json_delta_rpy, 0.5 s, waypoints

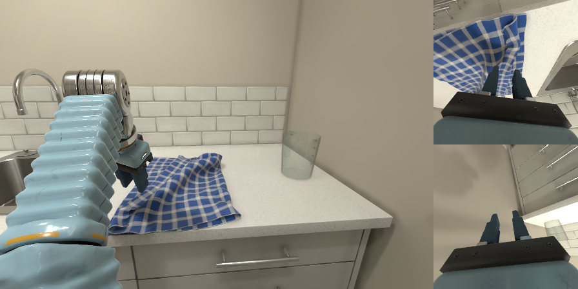R 305 139 990, 37 53 -76, -82 58 0, 30. L -175 498 994, -2 44 -90, -93 33 19, 32. Camera -22 94 1203, 9 95 -29, 100 -9 0

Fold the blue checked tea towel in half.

{"right": {"position": {"x": 0.2, "y": 0.2, "z": 0.1}, "rotation": {"roll": -0.1, "pitch": 0.1, "yaw": 0.0}}, "left": {"position": {"x": 61.4, "y": 81.2, "z": 14.0}, "rotation": {"roll": -7.2, "pitch": 23.8, "yaw": -45.2}}}
